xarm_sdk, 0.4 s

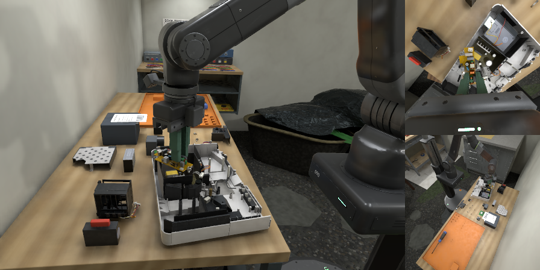R 577 55 123, 0 0 -100, -60 -80 0, 15. Camera 566 523 379, -7 -91 -41, -100 6 5
arm.set_servo_cartesian([577.1, 55.2, 123.2, -179.9, 0.0, -37.2])
arm.set_gripper_position(112)

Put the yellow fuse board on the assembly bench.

arm.set_servo_cartesian([623.4, 37.7, 122.5, -179.9, -0.2, -23.0])
arm.set_gripper_position(72)
